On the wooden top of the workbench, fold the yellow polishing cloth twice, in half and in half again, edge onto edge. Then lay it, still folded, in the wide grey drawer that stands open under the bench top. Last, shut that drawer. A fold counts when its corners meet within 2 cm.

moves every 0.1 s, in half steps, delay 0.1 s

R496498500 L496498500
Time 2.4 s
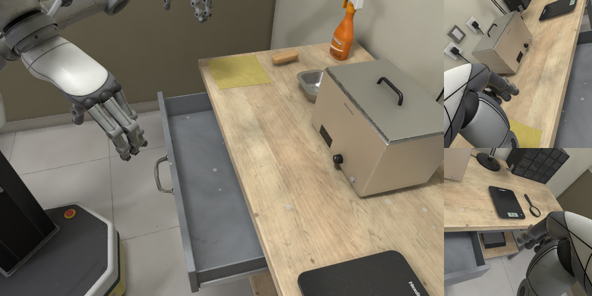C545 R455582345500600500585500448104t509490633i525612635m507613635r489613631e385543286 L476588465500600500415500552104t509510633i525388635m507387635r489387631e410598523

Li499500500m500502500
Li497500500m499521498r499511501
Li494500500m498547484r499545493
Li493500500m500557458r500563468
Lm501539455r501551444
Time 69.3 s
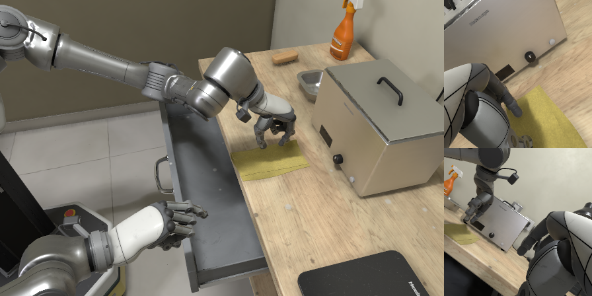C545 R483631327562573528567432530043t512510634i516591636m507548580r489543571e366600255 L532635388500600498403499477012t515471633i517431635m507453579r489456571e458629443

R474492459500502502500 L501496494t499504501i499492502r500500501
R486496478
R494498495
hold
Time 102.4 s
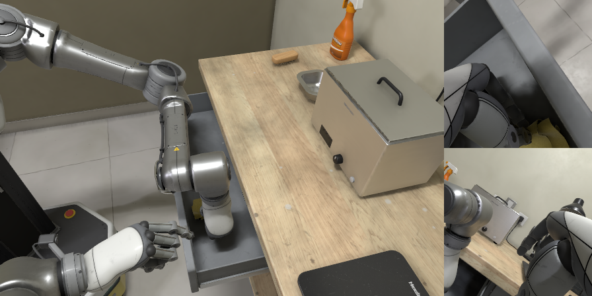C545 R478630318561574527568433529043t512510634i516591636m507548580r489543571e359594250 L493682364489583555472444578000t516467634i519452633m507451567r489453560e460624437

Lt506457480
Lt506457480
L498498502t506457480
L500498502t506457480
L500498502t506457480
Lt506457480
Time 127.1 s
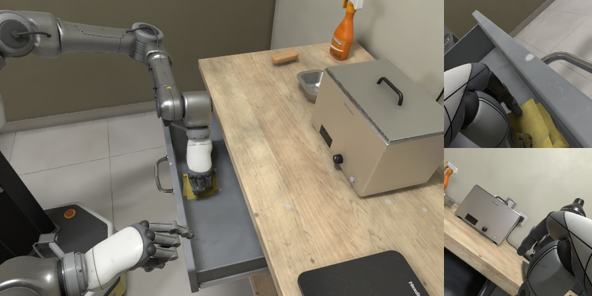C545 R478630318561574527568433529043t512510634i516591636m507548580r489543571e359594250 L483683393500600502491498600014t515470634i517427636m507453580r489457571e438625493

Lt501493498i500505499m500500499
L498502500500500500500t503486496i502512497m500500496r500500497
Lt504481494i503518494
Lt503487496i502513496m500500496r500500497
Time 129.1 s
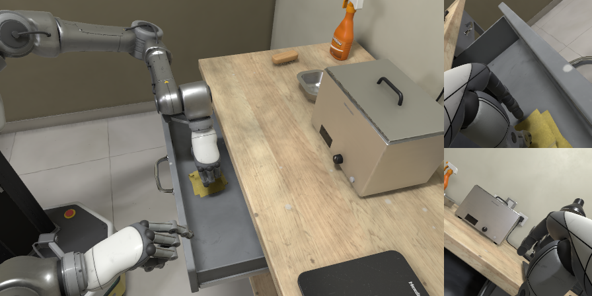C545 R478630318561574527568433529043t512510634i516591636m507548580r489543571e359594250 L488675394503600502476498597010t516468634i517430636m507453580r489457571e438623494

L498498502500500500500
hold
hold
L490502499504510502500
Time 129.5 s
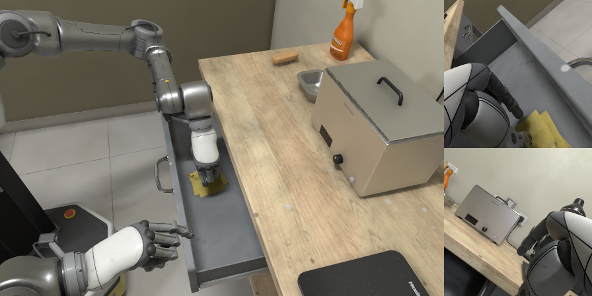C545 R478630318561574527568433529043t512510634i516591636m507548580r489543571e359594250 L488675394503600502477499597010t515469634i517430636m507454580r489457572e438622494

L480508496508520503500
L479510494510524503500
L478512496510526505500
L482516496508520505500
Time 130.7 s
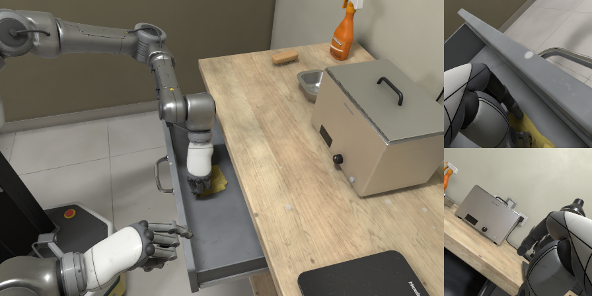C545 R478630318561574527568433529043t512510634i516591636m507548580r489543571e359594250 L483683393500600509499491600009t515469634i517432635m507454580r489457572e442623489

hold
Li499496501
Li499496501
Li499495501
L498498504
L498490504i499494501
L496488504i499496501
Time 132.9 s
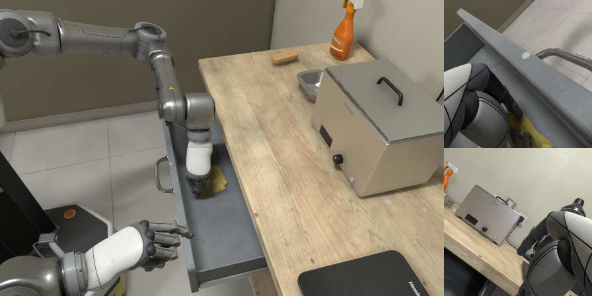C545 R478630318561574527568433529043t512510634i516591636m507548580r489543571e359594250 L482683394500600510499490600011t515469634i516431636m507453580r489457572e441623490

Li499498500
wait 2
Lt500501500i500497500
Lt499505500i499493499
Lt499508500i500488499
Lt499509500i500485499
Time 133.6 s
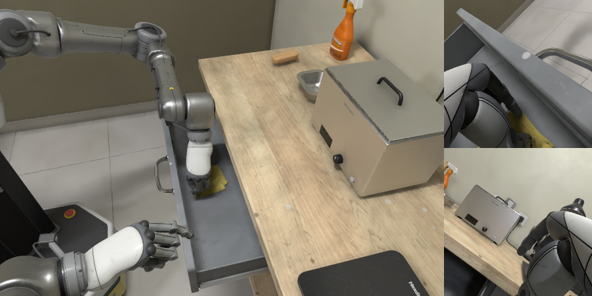C545 R478630318561574527568433529043t512510634i516591636m507548580r489543571e359594250 L482683394500599510499490599016t515472634i516426635m507453580r489457572e442623490

Li500488500
hold
hold
Lt500496500
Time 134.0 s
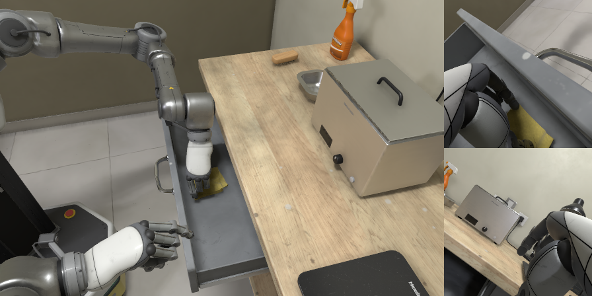C545 R478630318561574527568433529043t512510634i516591636m507548580r489543571e359594250 L482683394500600510499490599029t514479634i516414635m507453580r489457572e442623490

Lt501489499i501508500m500500498r500500498
Lt502482497i502516499m500500496r500500497
Lt501480495i502521497r500500497
Lt501488497i501513498m500500497r500500497
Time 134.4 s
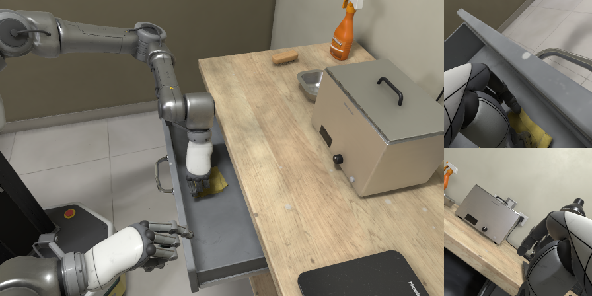C545 R478630318561574527568433529043t512510634i516591636m507548580r489543571e359594250 L482683394500599510499490599009t516465632i517425634m507453577r489457569e442623490

Lt500497500i500503500m500500497r500500497
Lt498503502i499497501m500500497r500500497
Lt499504502i499496501m500500497r500500497
Li499497501m500500497r500499497
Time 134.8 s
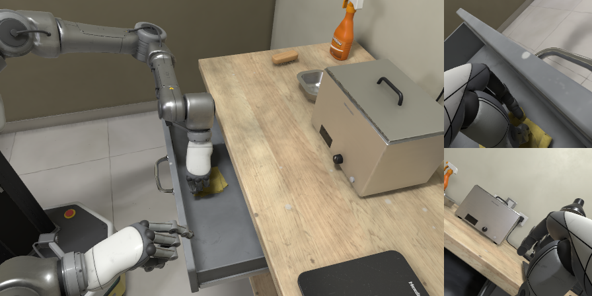C545 R478630318561574527568433529043t512510634i516591636m507548580r489543571e359594250 L482683394500599510499490599001t517460632i518431633m507453573r489456565e442623490

Lt499503501i499497501m500499499r500499499
Lm500499501r500499501
Lt499502501i499498501m500500503r500500503
Li500498501m500500504
Lt500501501r500501503
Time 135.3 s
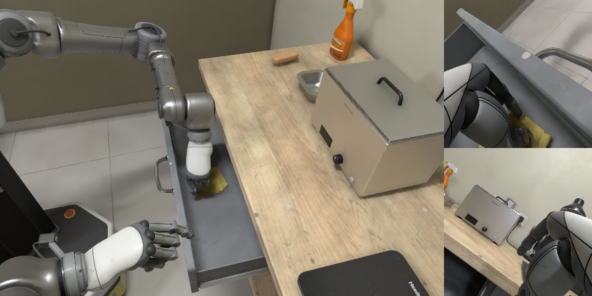C545 R478630318561574527568433529043t512510634i516591636m507548580r489543571e359594250 L482683394500599510499490599007t516463633i516428635m507453573r489455565e442623490

L496502502m500500503
L496506502r500500502
L498506502502500500500m500500502
Lr500500501
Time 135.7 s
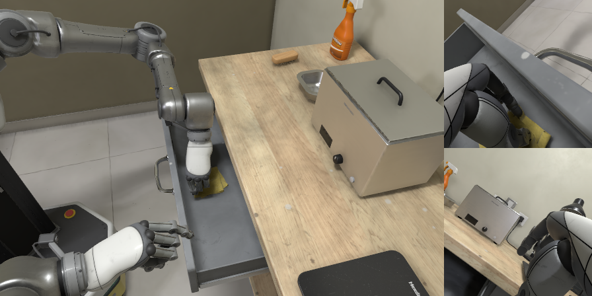C545 R478630318561574527568433529043t512510634i516591636m507548580r489543571e359594250 L482683394500600510499490600008t516464634i517427635m507453577r489456568e441623490

L496504502r500500501
Lm500500501
hold
L498502502
hold
L498502502
hold
L496500502
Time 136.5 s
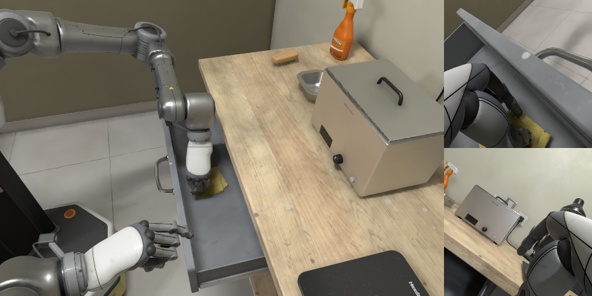C545 R478630318561574527568433529043t512510634i516591636m507548580r489543571e359594250 L482683394500599510499490599008t516464634i517427635m507453578r489456569e442623490

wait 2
L498498500r500500501
L498486500t500502500m500500501
L500470500500498500500t499508500i500496500
L502458500496490498500t498514500i500492500m500500502r500501501
L506454501490484497500t498514500
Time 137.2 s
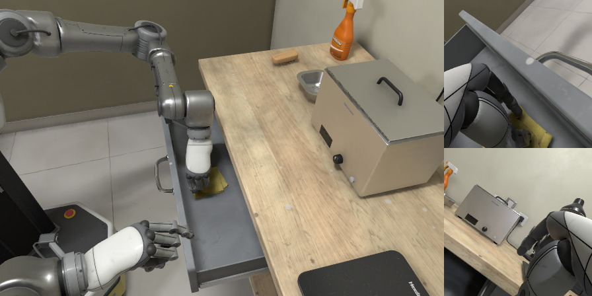C545 R478630318561574527568433529043t512510634i516591636m507548580r489543571e359594250 L482680394499599510498490599011t516467634i517425635m507453579r489456570e442621490

L510458501488482499500i499495500r500500501
L510468499490482499500
L504482498494488499500
L500492500
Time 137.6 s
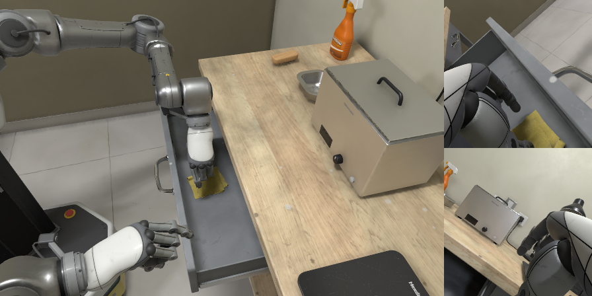C545 R478630318561574527568433529043t512510634i516591636m507548580r489543571e359594250 L484672394500600503485497599029t513480634i516418635m507453580r489457571e440618494

hold
hold
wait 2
L499504514500494500500t501495500i500504500
L501508530500488500500t501494500i500505500
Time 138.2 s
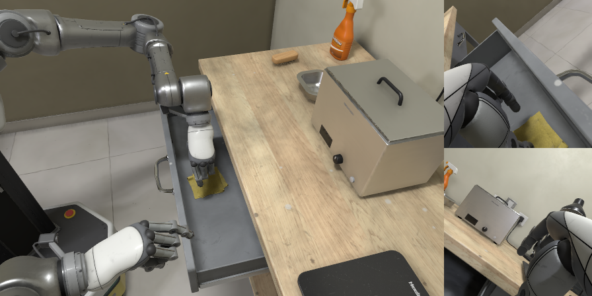C545 R478630318561574527568433529043t512510634i516591636m507548580r489543571e359594250 L485671394500600502484498599029t513481634i516418635m507453580r489456572e440618495

L502510540500484500500i500505500
L501510544500484500500t500496499i500504499
L500510540498484500500t501487497i502513497m500500497r500500497
L500508534500486500500t500499500i500501500m500499500r500500499
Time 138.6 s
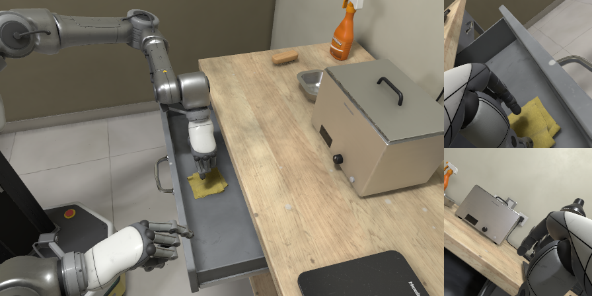C545 R478630318561574527568433529043t512510634i516591636m507548580r489543571e359594250 L485673402499600502473498596020t514474634i516423635m507453580r489456572e435617501

L500504520t500494499i501507499m500500499r500500499
L499500506500498498500t499506501i499495501m500500502r500500502
hold
Lt499505501i499495501r500500501
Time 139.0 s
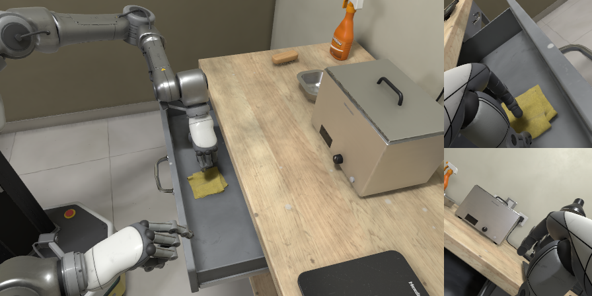C545 R478630318561574527568433529043t512510634i516591636m507548580r489543571e359594250 L486675407499600501467498594011t515469633i517429634m507453579r489456570e432616504

L496500500
L496518500
L498536500
L498534500
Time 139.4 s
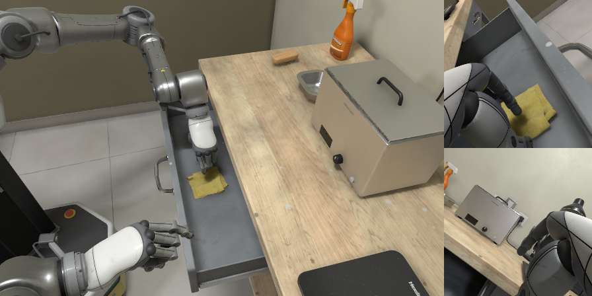C545 R478630318561574527568433529043t512510634i516591636m507548580r489543571e359594250 L486677407500600501467499594019t515474634i516424635m507453581r489456571e431617504

L498526500
L498520500
L498514500
L496508500
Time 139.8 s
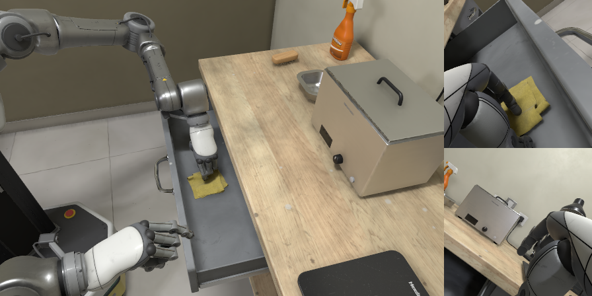C545 R478630318561574527568433529043t512510634i516591636m507548580r489543571e359594250 L486683407499600501467499594019t515474634i516424635m507453581r489456571e431621503

L496508502
L496508502502500502500
Li500498501
hold
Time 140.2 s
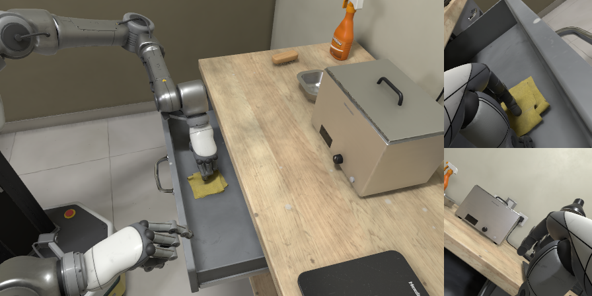C545 R478630318561574527568433529043t512510634i516591636m507548580r489543571e359594251 L486683406500600501467500594018t515474634i516426635m507453581r489456571e430621503

Lt500498500i500499501
Lt501495500i500503500
hold
Lt501496500i500504500
Lt500497500
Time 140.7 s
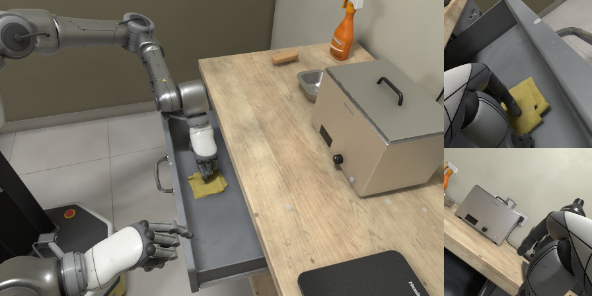C545 R478630318561574527568433529043t512510634i516591636m507548580r489543571e359594251 L486683406500600500467500594014t515470634i516427635m507453580r489456571e431621503

Lt500497500
Lt500497500i500504500
Lt500497500
Lt500497500i500504500
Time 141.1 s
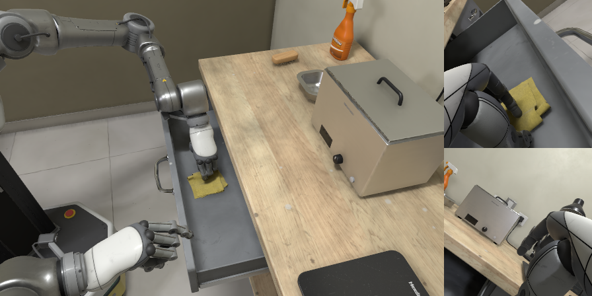C545 R478630318561574527568433529043t512510634i516591636m507548580r489543571e359594250 L486683406500600500467500594009t516466634i516429635m507453580r489456571e431621503

L498510504t501497500i501504500
Lt501497500i501504500
Lt501497500i500499500
Lt501496500
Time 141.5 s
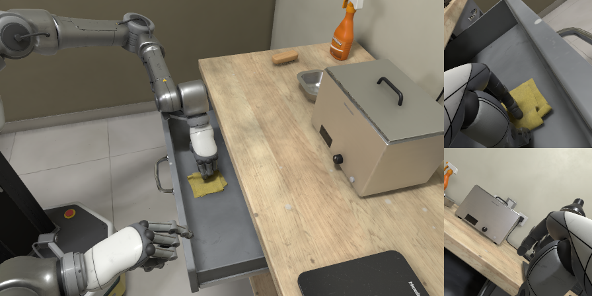C545 R478630318561574527568433529043t512510634i516591636m507548580r489543571e359594250 L486683406500600500467500594004t516463634i517432635m507453580r489456571e431621502

hold
L496512504t501496500i500498500
Lt501496500
L496510504i500497501
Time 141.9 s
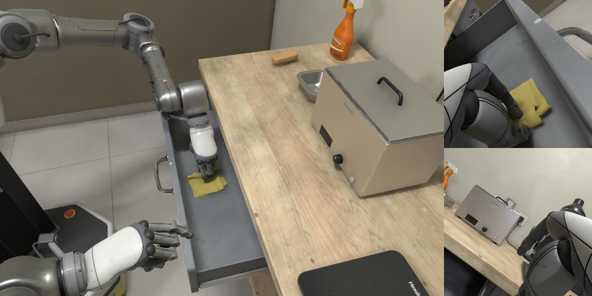C545 R478630318561574527568433529043t512510634i516591636m507548580r489543571e359594251 L486683406500600500467500594001t517459634i517431635m507453581r489456571e431621502

Lt501496500i500496501
L496510504
Lt501496500
Lt501496500
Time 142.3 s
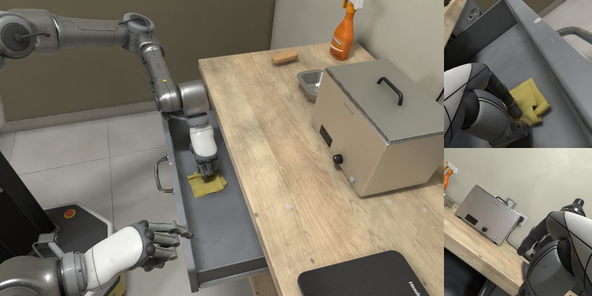C545 R478630318561574527568433529043t512510634i516591636m507548580r489543571e359594251 L486683406500600500467500594000t518455635i517430634m507453581r489456571e431621503

L496512502t501495500
Lt501486495i501511498m500500498r500500498
Lt503472486i504525491m500500496r500500497
L496510504t505464478i506535484r500500497
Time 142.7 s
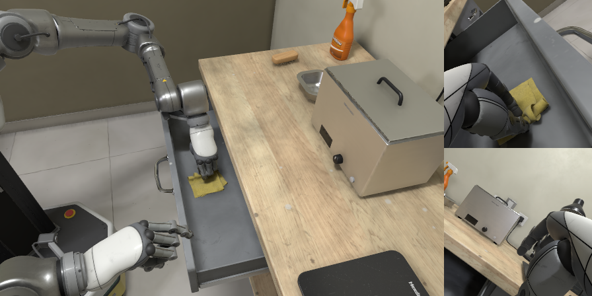C545 R478630318561574527568433529043t512510634i516591636m507548580r489543571e359594251 L486683406500600500467500594000t518450634i517431634m507453580r489456571e431621502

Lt504466479m500500496r500500497
Lt504467479m500500497r500500497
Lt504467480m500500497r500500497
L496510504t504467480m500500497r500500497
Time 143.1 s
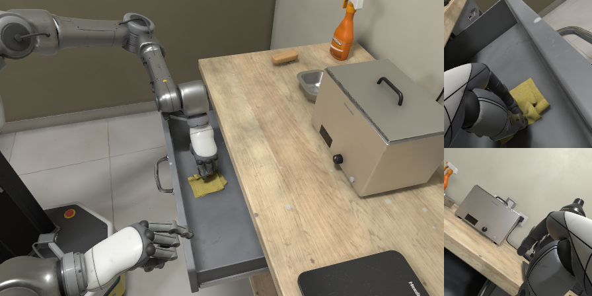C545 R478630318561574527568433529043t512510634i516591636m507548580r489543571e359594250 L486684406500600501467499594000t519447633i517432634m507453575r489456567e431621502

Lt504467480m500500497r500499497
Lt504467480m500500497r500499497
Lt504467480m500500497r500499497
Lt504467480m500499497r500499498
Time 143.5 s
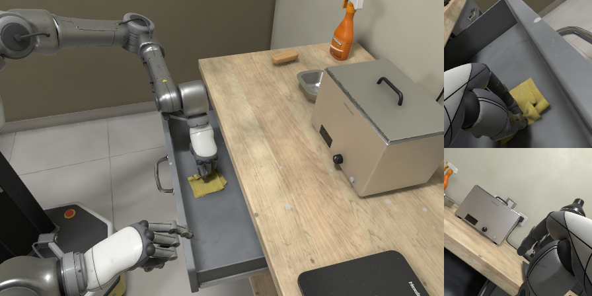C545 R478630318561574527568433529043t512510634i516591636m507548580r489543571e359594250 L486684406500600501467499594000t519447633i517432634m507453571r489455563e431621502

L496508504t504467480r500499499
L496490500t504467480r500498499
L497470494506502503500t504467480m500499499
L498444484506502501500t504467480
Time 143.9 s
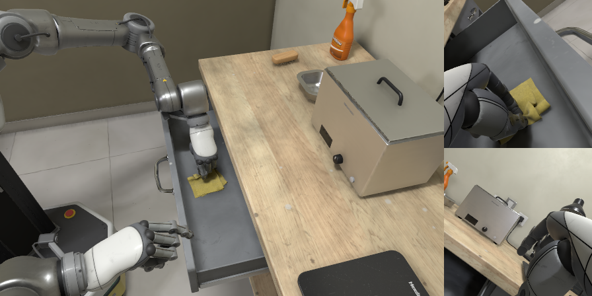C545 R478630318561574527568433529043t512510634i516591636m507548580r489543571e359594250 L486683406499600501467499594000t519447633i517432634m507452568r489454561e431621503

L498428478508502501500t504467480
L499430474517506506500t504467480
L501438474525508509500t504467480
L502450476529506509500t504467480
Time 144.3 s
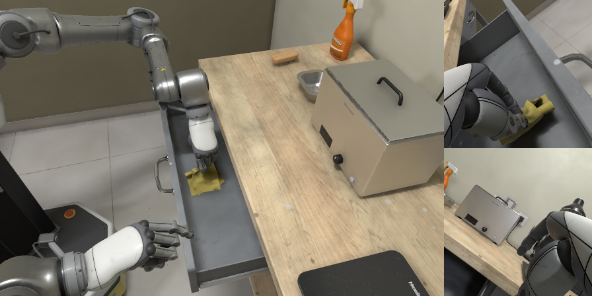C545 R478630318561574527568433529043t512510634i516591636m507548580r489543571e359594250 L486672403498600507469493595000t519447633i517432634m507451568r489453560e438614499

L500462480531506509500t504467480
L500472484533506509500t504467480
L499482486533504509500t504467480
L497486488531502507500t504467480
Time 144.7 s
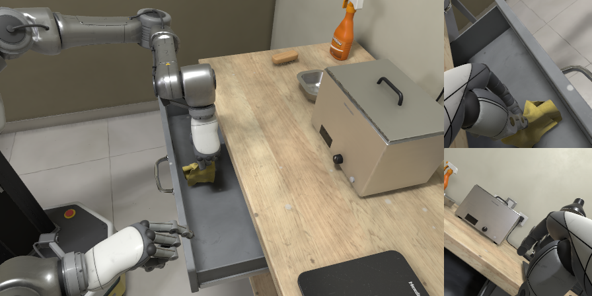C545 R478630318561574527568433529043t512510634i516591636m507548580r489543571e359594250 L486662399491594532476467591000t519447633i517433634m507451568r489453560e449610486

L497488490531504507500t504467480
L499490492529504507500t504467480
L499492492524502504500t504466480
L498494496514502501500t504467480
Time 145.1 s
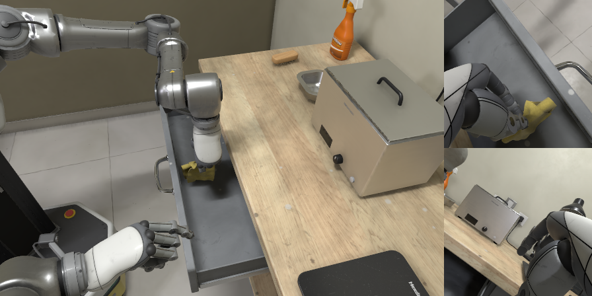C545 R478630318561574527568433529043t512510634i516591636m507548580r489543571e359594250 L486659398487584553480445582000t519447633i518433634m507451568r489453560e457609473

Lt504467480
Lt504466480
L496498500500500500500t504466480
Lt504466480
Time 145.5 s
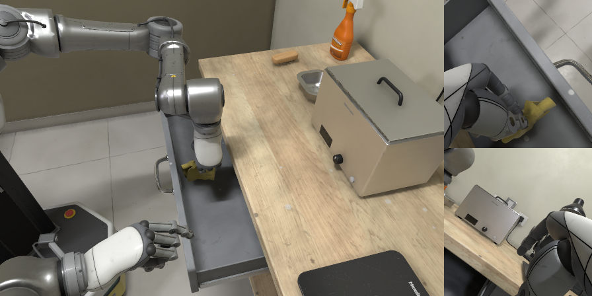C545 R478630318561574527568433529043t512510634i516591636m507548580r489543571e359594250 L486658398487580558482440578000t519447633i518433634m507451568r489453560e458608470

Lt504466480
Lt504466480
Lt504466480
Lt504466480
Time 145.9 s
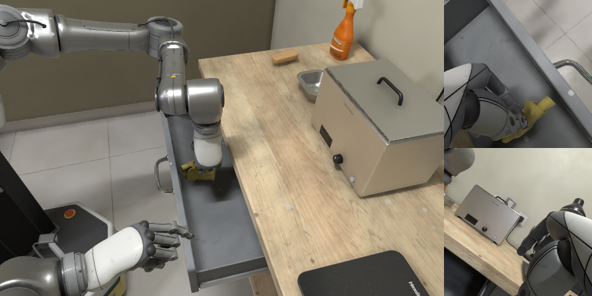C545 R478630318561574527568433529043t512510634i516591636m507548580r489543571e359594250 L486658398487580558482440578000t519447633i518433634m507451568r489453560e459608470

Lt504466480
Lt504466480
L498498500t504466480
Lt504466479
Lt504466479
Lt504466480
Lt504466480
Lt504466480
Lt504466479
Lt504466479
Lt504466480
Lt504466480
Lt504466479
Lt504466479
Lt504466480
Lt504466480
Lt504466479
Lt504466479
Lt504466480
Lt504466480
Lt504466479
Lt504466479
Lt504466480
Lt504466480
Lt504466479
Lt504466479
Lt504466480
Lt504466480
Lt504466479
Lt504466479
Lt504466480
Lt504466480
Lt504466479
Lt504466479
Lt504466480
Lt504466480
Lt504466479
Lt504466479
Lt504466480
Lt504466480
Lt504466479
Lt504466479
Lt504466480
Lt504466480
Lt504466479
Lt504466479
Lt504466480
Lt504466480
Lt504466479
Lt504466479
Lt504466480
Lt504466480
Lt504466479
Lt504466479
Lt504466480
Lt504466480
Lt504466479
Lt504466479
Lt504466480
Lt504466480
Lt504466479
Lt504466479
Lt504466480
Lt504466480
Lt504466479
Lt504466479
Lt504466480
Lt504466480
Lt504466479
Lt504466479
Lt504466480
Lt504466480
Lt504466479
Lt504466479
Lt504466480
Lt504466480
L498500498t504466479
L506512483506502501500t504466479
L514526463510506503500t504466480
L516532447510506503500t504466480
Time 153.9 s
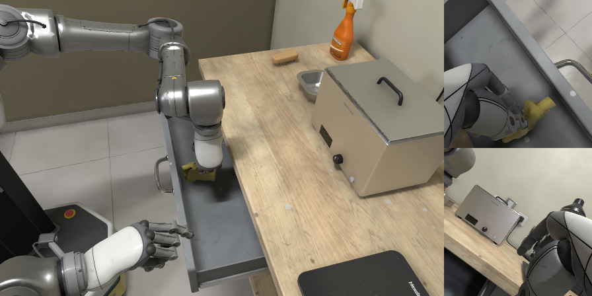C545 R478630318561574527568433529043t512510634i516591636m507548580r489543571e359594250 L487659397487580559482440578000t519447633i518433634m507451568r489453560e459609467

L514530443508506501500t504466479
L512528443506506499500t504466479
L512530443502506498500t504466479
L512532445496504498500t504466479
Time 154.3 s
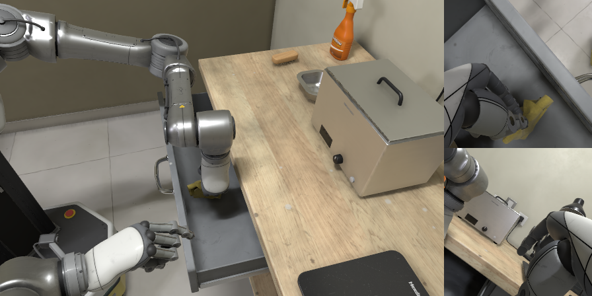C545 R478630318561574527568433529043t512510634i516591636m507548580r489543571e359594250 L491667385487575565487434574000t519447633i518433634m507451568r489453560e463614452

L512532447492502497500t504466479
L509536449488500497500t504467479
L507538452486500497500t504467479
L506536458486502497500t504467480
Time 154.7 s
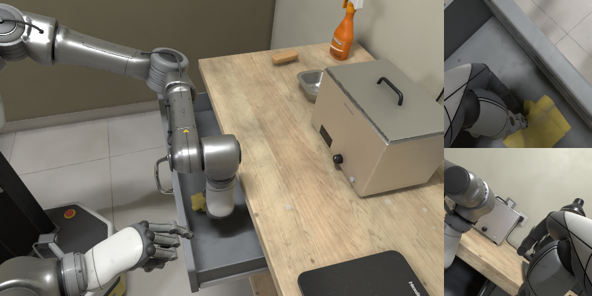C545 R478630318561574527568433529043t512510634i516591636m507548580r489543571e359594250 L494675373489578562487437577000t519447633i518432634m507451568r489453560e463618441

L505530466486500497500t504466480
L502518480t504467480
L501504494496500498500t504467480
Lt504467480
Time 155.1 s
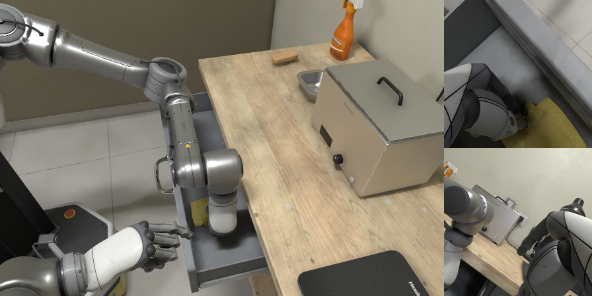C545 R478630318561574527568433529043t512510634i516591636m507548580r489543571e359594250 L496681365490582556487443581000t519447633i518433634m507451568r489453560e461622436

Lt504467480
L498498500t504467480
Lt504467480
Lt504467480
Lt504467480
Lt504467480
Lt504467480
Lt504467480
Lt504467480
Lt502475486i504528488m500501502r500501502
Lt499499496i501513496m499502507r500502505
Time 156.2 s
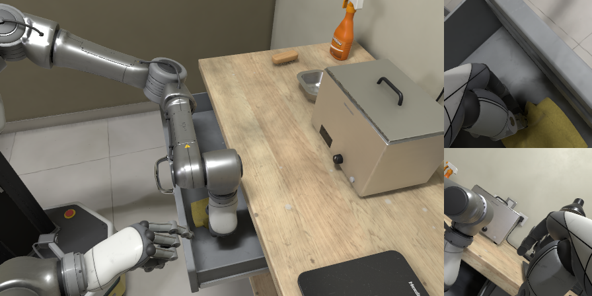C545 R478630318561574527568433529043t512510634i516591636m507548580r489543571e359594250 L496681365490583555486444582000t519447633i518433634m507451568r489453560e461622437

Lt497519501i499499501m499501507r500504508
Lt496523501i498495501m500502509r500502508
Lt496522502i498491502m500502505r500501506
Lt498509501i499496501m500501503
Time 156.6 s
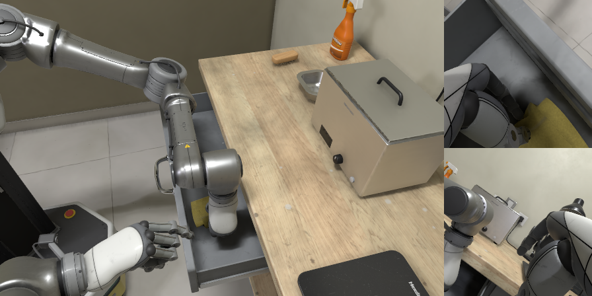C545 R478630318561574527568433529043t512510634i516591636m507548580r489543571e359594250 L496681365490583555486444582008t516466634i517430635m507454577r489457569e461622437

Lt500501500m500499502
Lm500499501
Li499498500m500499501
L498498500
L501486488i499497500
L503470474
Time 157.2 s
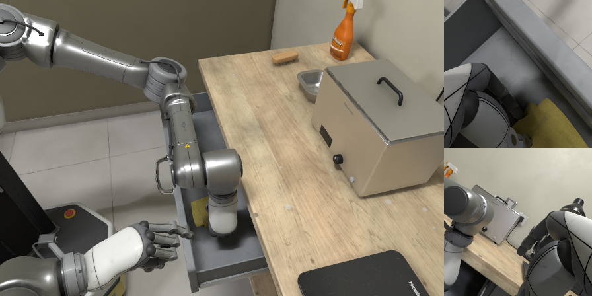C545 R478630318561574527568433529043t512510634i516591636m507548580r489543571e359594250 L496681365490583555486444582013t515471634i516430635m507454580r489457571e461622437

L503446474492498497500i500499500
L500424482484496496500i500501500
L494404495476494496500
L489396509472492495500i500501500
